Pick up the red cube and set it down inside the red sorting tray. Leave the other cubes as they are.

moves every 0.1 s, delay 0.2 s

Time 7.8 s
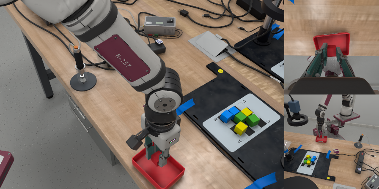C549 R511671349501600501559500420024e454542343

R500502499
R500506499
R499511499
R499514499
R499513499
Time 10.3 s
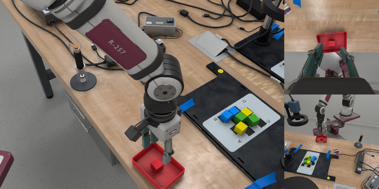C549 R510661349501600501559500420052e449538343

hold
hold
R500498499
hold
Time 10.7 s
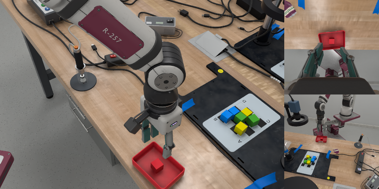C549 R510655349501600501559500420052e445535342

hold
hold
R499499500
hold
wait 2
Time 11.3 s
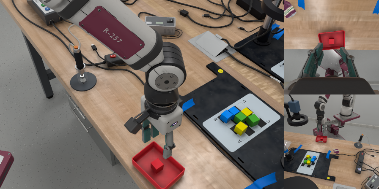C549 R510656349501600501559500420052e445535342

hold
hold
hold
hold
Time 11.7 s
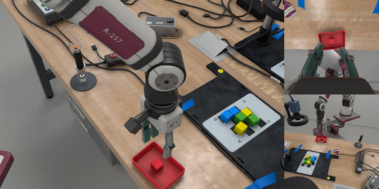C549 R510656349501600501559500420052e446535342

hold
hold
hold
hold
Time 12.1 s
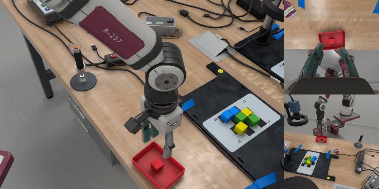C549 R510656349501600501559500420052e446535342

done
